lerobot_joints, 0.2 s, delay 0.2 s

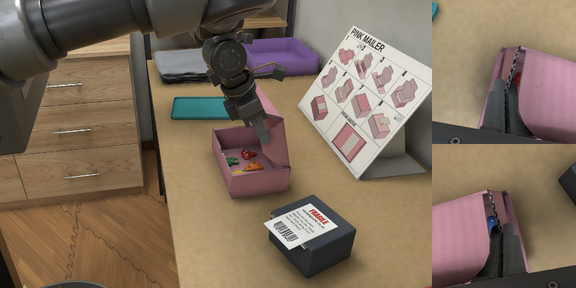R joints 106 7 -115 101 -67 -15 8, 581 -77 152, 43 -2 -90, -8 -100 -1, 2. L joints 101 15 -109 103 -71 -18 -1, 587 112 151, 43 0 -90, 3 -100 1, 2. Torso joints 715. Base. Camera 306 -772 585, 20 83 -52, 97 -24 0
{"right_j1.pos": 105.6, "right_j2.pos": 7.4, "right_j3.pos": -115.1, "right_j4.pos": 101.5, "right_j5.pos": -67.2, "right_j6.pos": -14.7, "right_j7.pos": 8.0, "right_grip.pos": 2, "left_j1.pos": 101.4, "left_j2.pos": 15.2, "left_j3.pos": -109.0, "left_j4.pos": 103.3, "left_j5.pos": -70.9, "left_j6.pos": -18.4, "left_j7.pos": -1.1, "left_grip.pos": 2, "t1.pos": 714.6, "forward.pos": 0.0, "left.pos": 0.0, "turn_left.pos": 0.0}

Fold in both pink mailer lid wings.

{"right_j1.pos": 103.1, "right_j2.pos": 3.0, "right_j3.pos": -119.3, "right_j4.pos": 107.7, "right_j5.pos": -71.0, "right_j6.pos": -31.9, "right_j7.pos": 24.0, "right_grip.pos": 0, "left_j1.pos": 100.4, "left_j2.pos": 12.0, "left_j3.pos": -115.8, "left_j4.pos": 111.0, "left_j5.pos": -70.4, "left_j6.pos": -36.2, "left_j7.pos": 14.1, "left_grip.pos": 0, "t1.pos": 715.1, "forward.pos": 0.0, "left.pos": 0.0, "turn_left.pos": 0.0}
